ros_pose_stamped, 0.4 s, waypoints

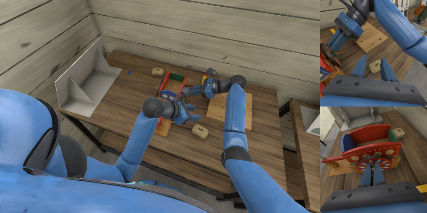R 625 55 110, 0 82 -58, 100 0 0, 11. L 462 6 164, 53 -63 -57, -77 -64 0, 42. Base. Head 21 55. Camera 98 26 691, 53 21 -82, 36 -93 0
right_pose: {position: {x: 0.6251, y: 0.0554, z: 0.1103}, orientation: {x: -0.629, y: -0.626, z: -0.325, w: 0.326}}
right_gripper: {position: 0.0105}
left_pose: {position: {x: 0.4615, y: 0.0056, z: 0.1641}, orientation: {x: 0.802, y: -0.375, z: 0.421, w: 0.197}}
left_gripper: {position: 0.0416}
base: {forward: 0.0000, left: 0.0000, turn_left: 0.000}
head: {pan: 0.367, tilt: 0.961}

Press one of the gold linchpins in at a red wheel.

right_pose: {position: {x: 0.6252, y: 0.0575, z: 0.1092}, orientation: {x: -0.631, y: -0.623, z: -0.328, w: 0.325}}
right_gripper: {position: 0.0000}
left_pose: {position: {x: 0.4614, y: 0.0055, z: 0.1643}, orientation: {x: 0.804, y: -0.377, z: 0.418, w: 0.193}}
base: {forward: 0.0002, left: -0.0004, turn_left: 0.000}
